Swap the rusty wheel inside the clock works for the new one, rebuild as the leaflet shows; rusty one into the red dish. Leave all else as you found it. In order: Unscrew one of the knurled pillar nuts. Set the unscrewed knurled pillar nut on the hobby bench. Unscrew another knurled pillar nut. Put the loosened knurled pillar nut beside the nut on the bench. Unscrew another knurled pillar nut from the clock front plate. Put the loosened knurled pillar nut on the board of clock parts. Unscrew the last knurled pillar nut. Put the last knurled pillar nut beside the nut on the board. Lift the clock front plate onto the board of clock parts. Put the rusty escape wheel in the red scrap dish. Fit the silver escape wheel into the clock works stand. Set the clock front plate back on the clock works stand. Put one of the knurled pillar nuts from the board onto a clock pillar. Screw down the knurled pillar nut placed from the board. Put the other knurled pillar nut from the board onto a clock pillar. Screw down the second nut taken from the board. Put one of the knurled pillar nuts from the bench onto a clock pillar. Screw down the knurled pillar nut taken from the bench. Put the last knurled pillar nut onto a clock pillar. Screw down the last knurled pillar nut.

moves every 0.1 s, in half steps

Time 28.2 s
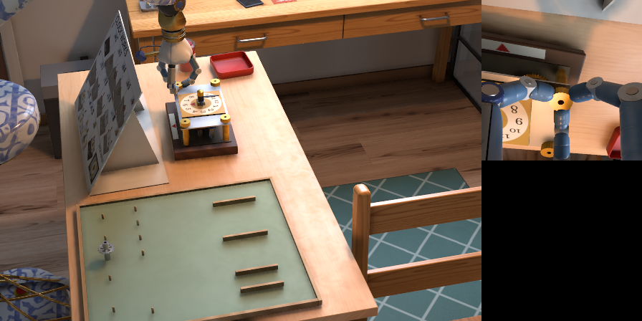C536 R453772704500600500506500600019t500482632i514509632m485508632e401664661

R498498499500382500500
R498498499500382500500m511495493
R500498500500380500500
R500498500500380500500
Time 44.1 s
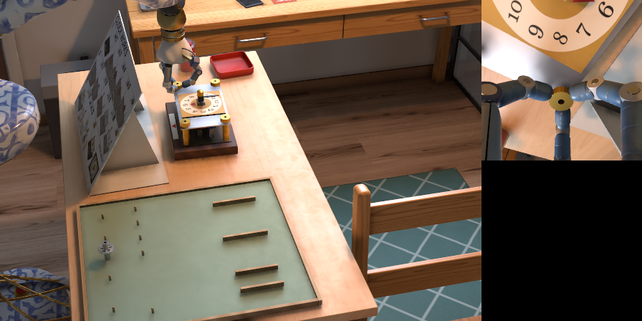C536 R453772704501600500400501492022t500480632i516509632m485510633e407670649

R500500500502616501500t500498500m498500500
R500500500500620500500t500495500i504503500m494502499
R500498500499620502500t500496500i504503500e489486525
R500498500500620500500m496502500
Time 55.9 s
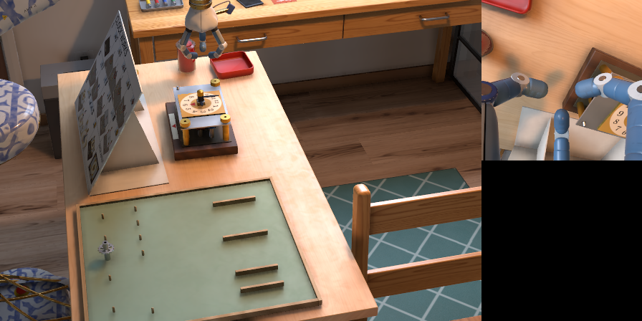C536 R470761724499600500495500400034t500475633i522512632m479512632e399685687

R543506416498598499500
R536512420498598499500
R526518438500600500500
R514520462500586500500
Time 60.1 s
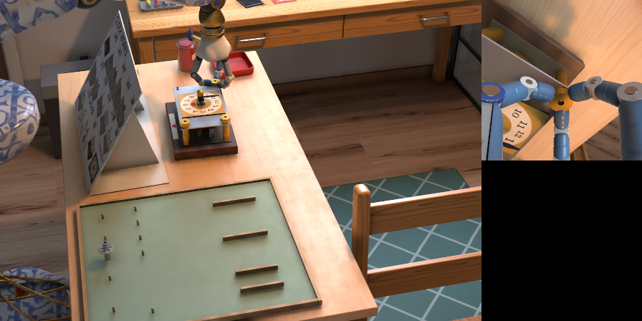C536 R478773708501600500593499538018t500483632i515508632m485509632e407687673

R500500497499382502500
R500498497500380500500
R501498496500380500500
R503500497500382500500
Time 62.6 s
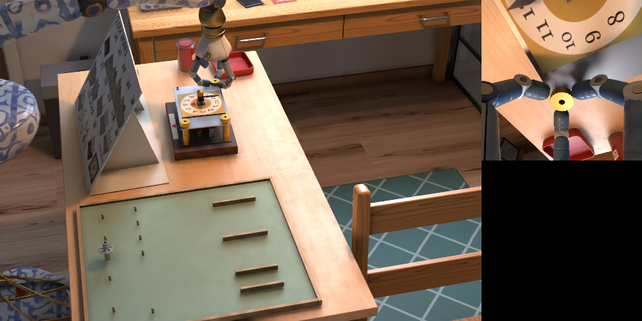C536 R478772708500600500437500577030t500476632i520511632m480511632e410689667

R500500500500620500500t500498501
R500500500500620500500i501501500
R500500500500618500500
R500498497500618500500
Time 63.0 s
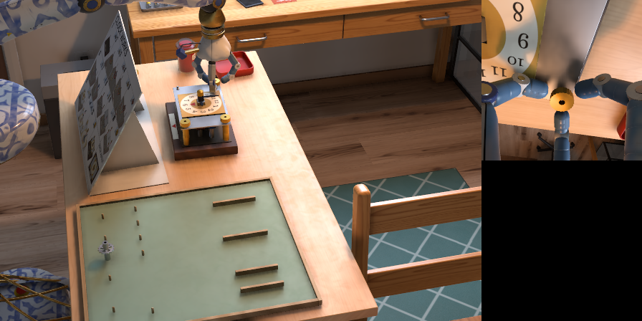C536 R478773708501600500521500598033t500475632i521512633m479512632e409688670

R498498499500618500500
R500500500500620500500
R500500500500618500500
R500500500500618500500
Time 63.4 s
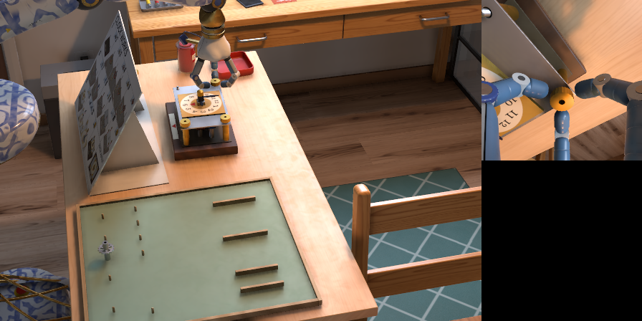C536 R478772708500600499589500545033t500475633i521512633m479512632e408687672

R500500500500620500500
R500500500501620498500
R500500500501618498500
R500498500500618500500
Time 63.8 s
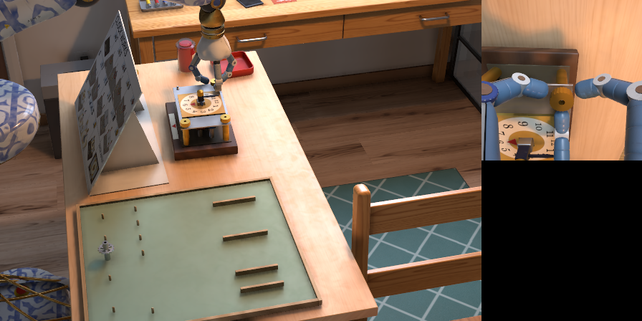C536 R478772708500600500591500458033t500475633i521512633m479512632e407687675

R500500500500620500500
R499500502500618500500
R498498499500618500500
R498500499500620500500
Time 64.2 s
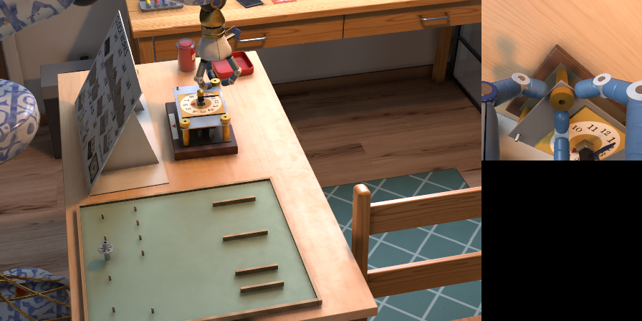C536 R477772708500600500524500403033t500475633i521512633m479512632e405688678

R500500500501618498500
R500500500501618498500
R500498500500620500500
R501500498500618500500
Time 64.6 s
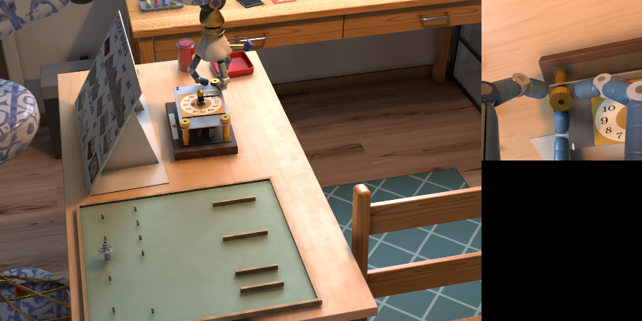C536 R478772708500600500439500421033t500475633i521512633m479512632e404688681

R500500500500582500500
R500498500500536500500
R500498500
hold
Rt500502500i499500500
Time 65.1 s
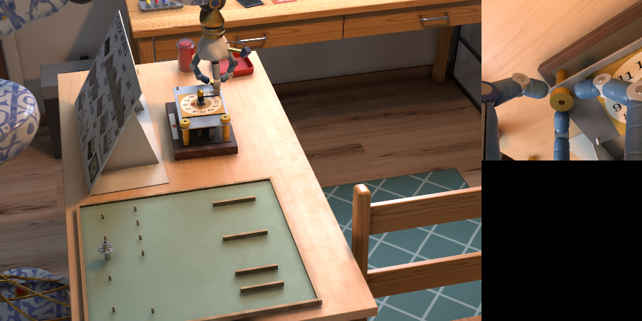C536 R478772708500600500420500440033t500475633i521512633m479512632e404688682

Rt500505500i496498500m504498500
Rt500505500
Rt500504500i496497500m504498500
Rt500503500i496497500m504498500
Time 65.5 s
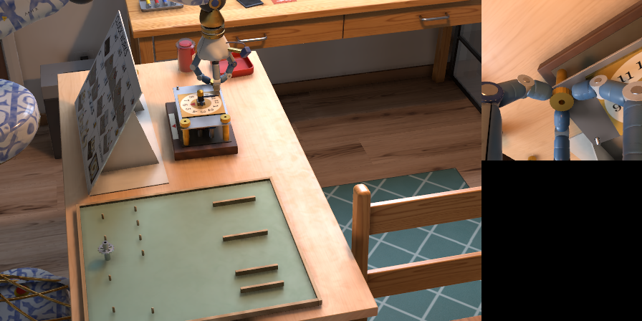C536 R478772708500600500420500439026t500480632i518510633m482511632e404688682

Rt500503500i496498500m504498500
R500500500500498500500t500503500i499500500m501499500
R500500500500464500500t500501499i497498498m503498498
R500500500500416500500t500504496i492495494m507496495
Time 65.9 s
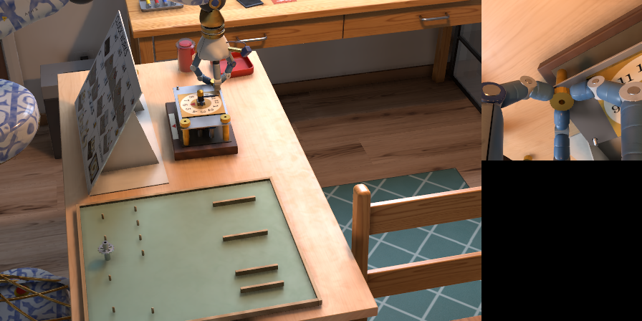C536 R478772708500600500427500431021t500482633i516510633m484509633e404688681

R500500500500388500500t500507494i488492491m511494492
R502498501500382500500t500507495i489493492
R500498500500382500500
R500498500500380500500i491493493
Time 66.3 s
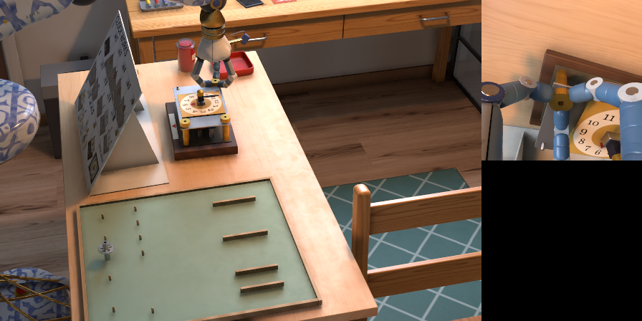C536 R478773708500600500505500400019t500483631i514509632m485509631e405688679

R500498500500380500500
R500498500500378500500
R498498499500380500500
R498498499500382500500
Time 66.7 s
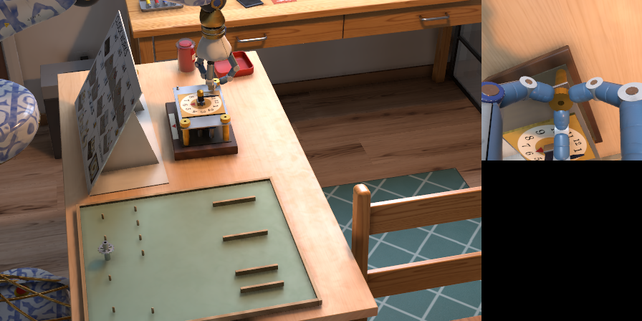C536 R478773708500600500582500442019t500482631i514509632m485509631e406687676

R498498499500382500500
R500498500500380500500
R498498499500380500500
R498498499500382500500
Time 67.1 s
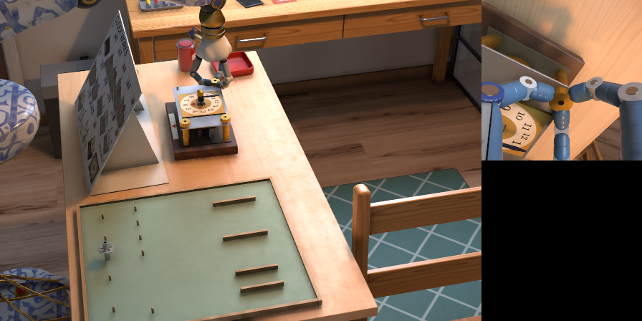C536 R478773708501600500596499528018t500482631i514509632m485509631e407687673

R498498499500382500500
R498498499500380500500
R500498500500380500500
R501498498500382500500
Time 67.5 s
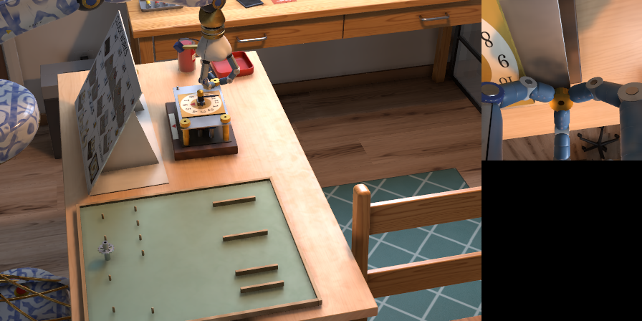C536 R478773708500600500539500592018t500482631i514509632m485509631e409687671

R501498498500380500500i491492494e507508482
R500496500498378499500
R500496500498380499500
R498496499500382500500
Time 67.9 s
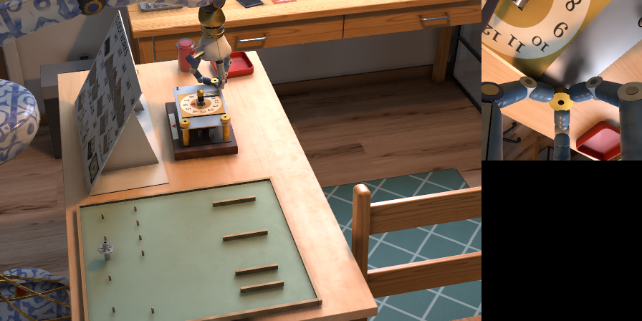C536 R478772708500600500461500592019t500482631i515508632m485509631e410688668

R500496500500382500500
R500498500500380500500
R500498500500380500500
R501498498500384500500
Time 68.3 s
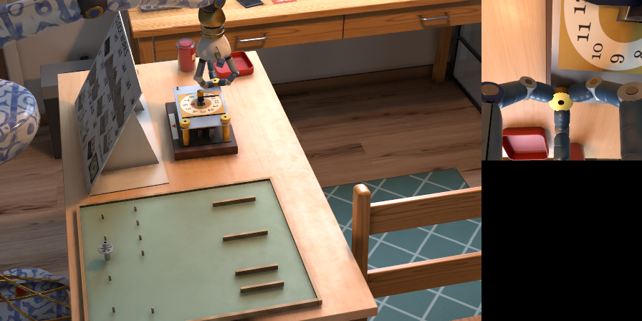C536 R478772708500600500401500517018t500482631i515508632m485509631e411690666

R501498498500416500500
R500498500500464500500
hold
hold
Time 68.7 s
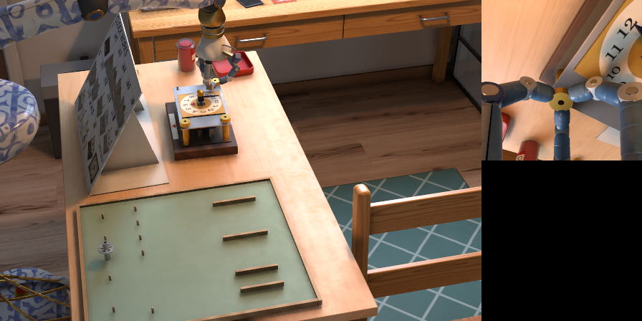C536 R477772708500600500402500479018t500482631i515508632m485509631e411690665

Rt500504498i494495495m506496496
R500498500500512500500t500501499i498499499m502499499
R500498500500554500500t500499500i501500500m499500500
R501498498500596500500t500499500i501501500m499500500
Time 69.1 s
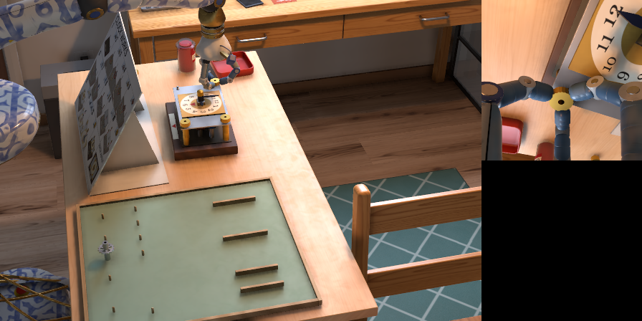C536 R478772708500600500400500506021t500481632i516509633m485510632e411690665

R501498498500614500500t500498500i501501500m498500500
R501500498500618500500t500497500i502501500m498500500
R500500500500618500500t500495500i505503500m496502500
R500500500500618500500i505504500m496502500
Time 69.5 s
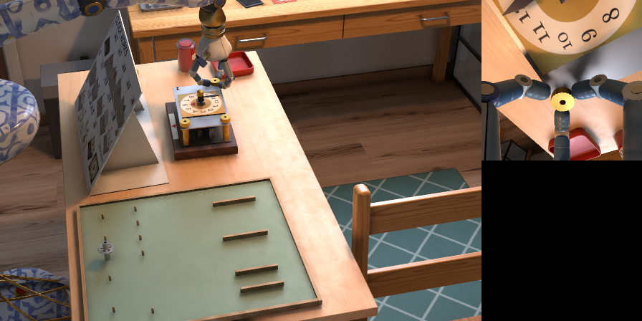C536 R478772708500600500442500581029t500477632i519510633m481511632e410689667

R499500502500620500500
R500500500500620500500t500499501i501501500
R498500499500620500500
R500498500500618500500
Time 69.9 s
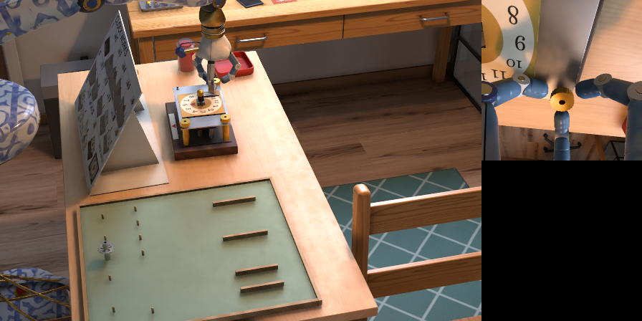C536 R478772708500600500527500596033t500475633i522512633m479512632e409688670

R500498500500620500500m500500501
R498500499500620500500
R498500499501620498500
R498498499501620498500
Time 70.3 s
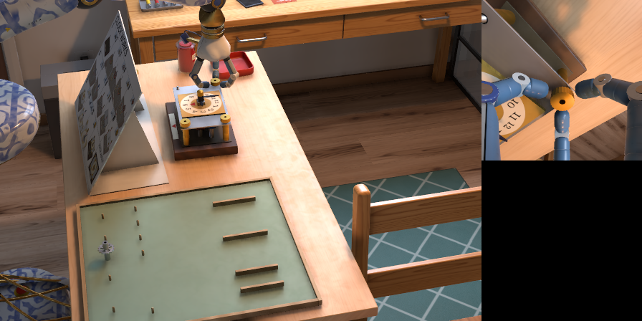C536 R478772708501600500593500538033t500475633i521512633m479512633e408687673

R500498500500618500500e498500506
R502498501500618500500
R500500500500618500500
R498500499500618500500
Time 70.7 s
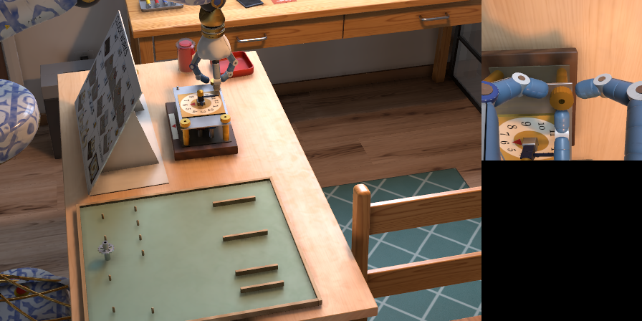C536 R478772708500600499588500452033t500475633i521512633m479512633e407687675

R500500500501620498500
R500500500501620498500
R499500502500618500500
R502498501500618500500
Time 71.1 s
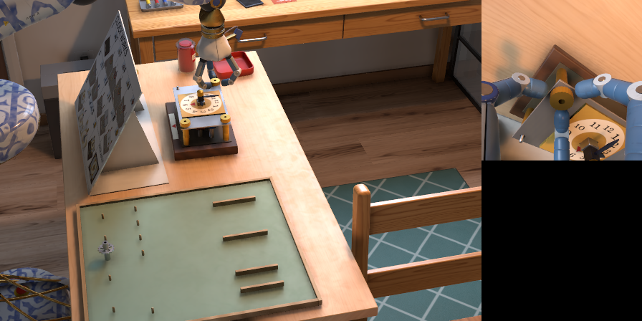C536 R478772708500600500518500402033t500475633i521512633m479512633e405687678

R502500501500618500500
R498500499500620500500
R498498499500620500500
R500498500500612500500
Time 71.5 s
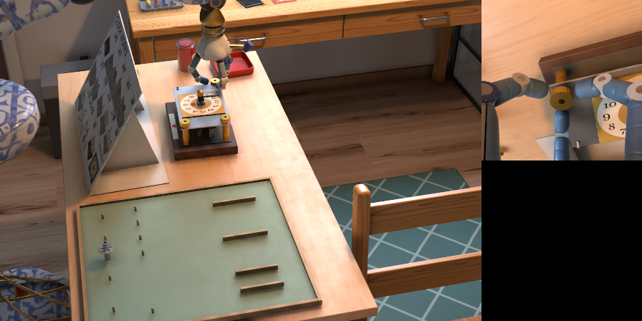C536 R478772708500600500434500425033t500475633i521512633m479512633e404688680

R500500500500568500500
R500500500500524500500
R500498500
hold
R500500500t500503500i498499500m503498500
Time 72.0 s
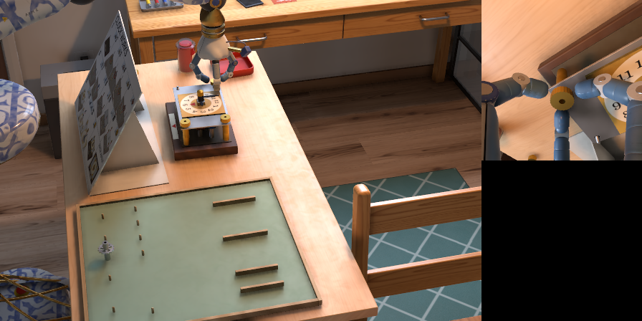C536 R478772708500600500420500439033t500475633i521512633m479512633e404688681

Rt500505500i496498500m505497500
R501502498t500505500
Rt500504500i496497500m505497500
R500502500t500504500i496497500m502499500
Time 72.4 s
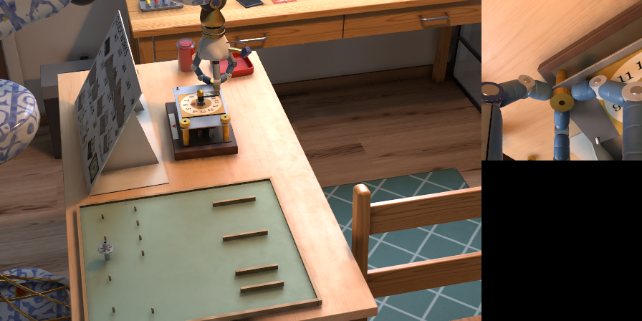C536 R478772708500600500421500439023t500481633i517510633m484510633e404689681

Ri496497500m500500499
R500500500500492500500t500499500i499500500m501499499
R500500500500450500500t500502498i495498497m506496497
R500500500500406500500t500505496i492495494m510494494
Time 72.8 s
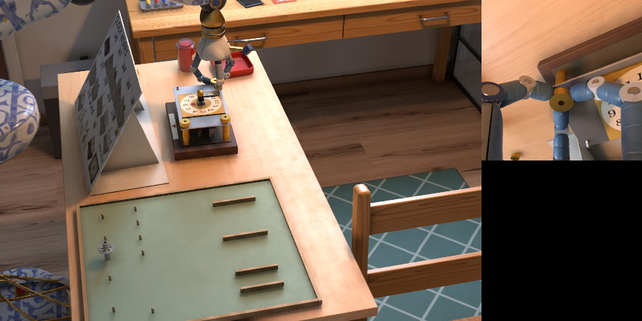C536 R478772708500600500439500421021t500482633i515510633m484508633e404688681

R500500500500384500500t500506496i492494494m511495494
R500500500500382500500t500506496i492493494m511495494
R500498500500380500500t500507496i491493493m511494493
R502498501500380500500i490493493m511494493
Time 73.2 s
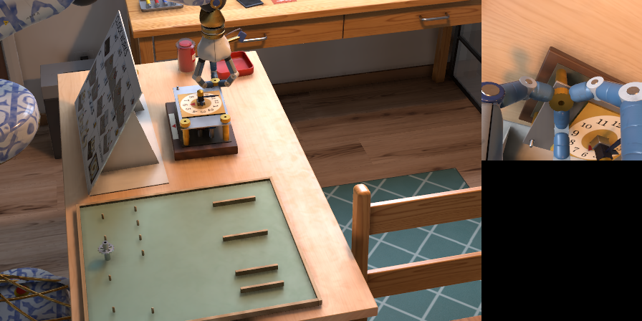C536 R478773708500600499523499403019t500482632i515509632m485508632e405688678

R500498500500380500500
R500498500500382500500t500507495
R500498500502380501500
R500498500502380501500
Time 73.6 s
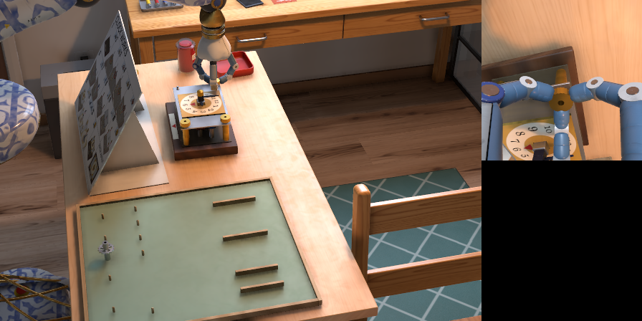C536 R478772708500600500590500457019t500482632i515509632m485508632e407687676

R500498500500378500500
R498498499500380500500
R498498499500382500500
R498498499500382500500
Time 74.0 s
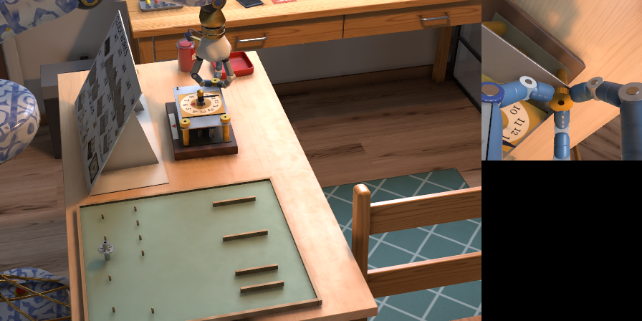C536 R478772708500600500590500544018t500482632i515509632m486508632e408687673

R498498499500380500500
R498498499500380500500i491492493
R498498499500382500500
R498498499500382500500
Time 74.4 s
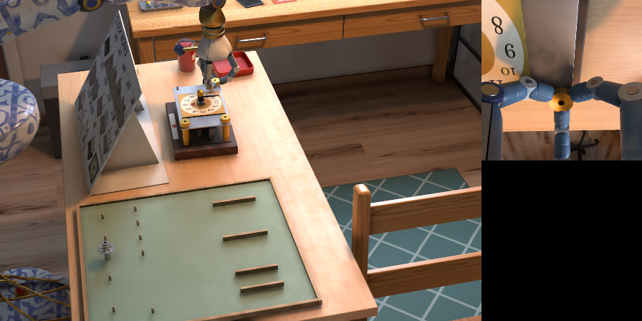C536 R478772708500600500522500598018t500482632i515509632m486508632e409688670

R498498499500380500500
R498498499498380499500
R500498497498382499500
R500498497500380500500
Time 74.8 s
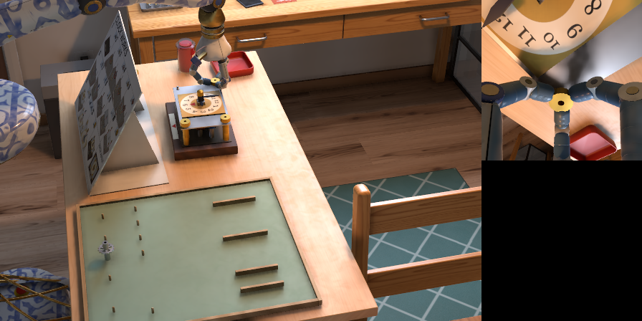C536 R478772708500600500437500578018t500482632i515508632m486508632e410688668

R500498497500380500500
R501498498500382500500
R501498498500380500500
R501498498500388500500
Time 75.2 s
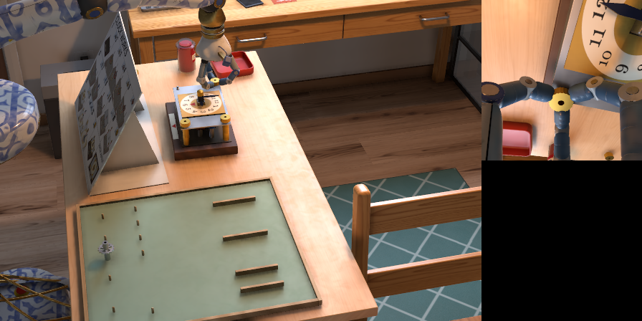C536 R477772708500600500400500499018t500482632i515508632m486509632e411690665

R501498498500432500500
R501498498500476500500
hold
hold
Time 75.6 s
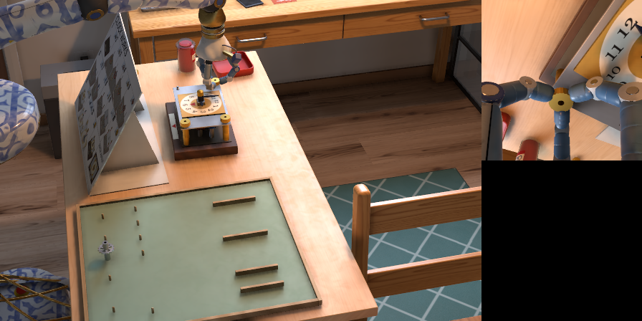C536 R477772708500600500402500479018t500482632i515508632m486509632e411690665

R501498498501504498500t500506497i493494495m507494495
R501498498501514498500t500502499i498498499m503498499
R501498498500554500500t500499500i501500500m500501500
R503498500500596500500t500499500i501501500m499501500
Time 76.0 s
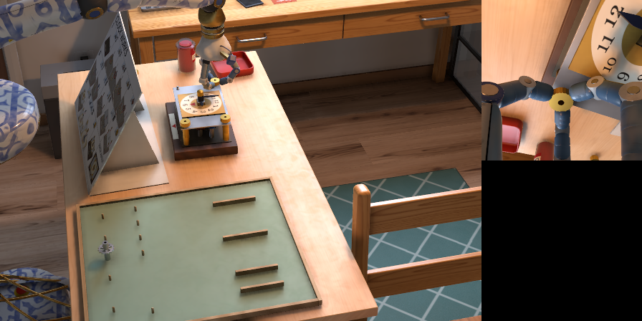C536 R477772708500600500400500496020t500481632i516509632m485509633e411689665

R501500498500616500500t500498499i501501499m498500499e499500507
R500500500500622500500t500497499i501501499m498499499
R500500500500622500500t500495500i504503500m495501499
R499500502500618500500m495502500
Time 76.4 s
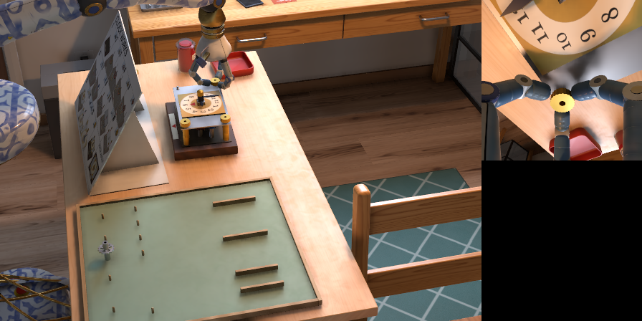C536 R478772708501600500442500582028t500477632i519511632m482511632e410689667

R499500502502618501500i504502501
R500498500502618501500t500499501i502501501
R500498500500620500500
R500498500500620500500
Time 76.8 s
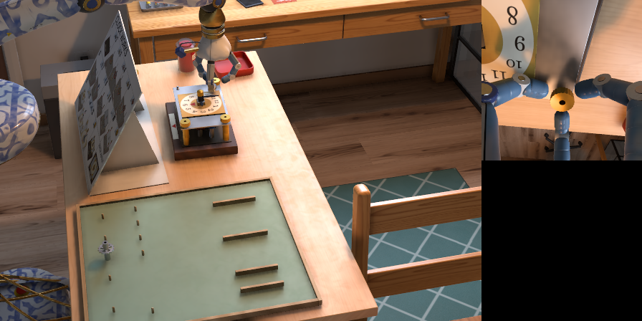C536 R478772708501600500528500596033t500475633i521512633m478513632e409688669

R500500500500618500500
R501500498500618500500
R500500500500618500500
R500500500500618500500
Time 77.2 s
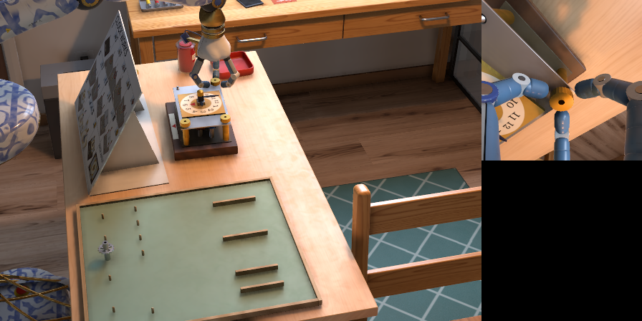C536 R478772708500600500593500538033t500475633i521512633m478513632e408687673

R500500500500618500500
R498500499500618500500
R498498499500620500500
R500498500501618498500
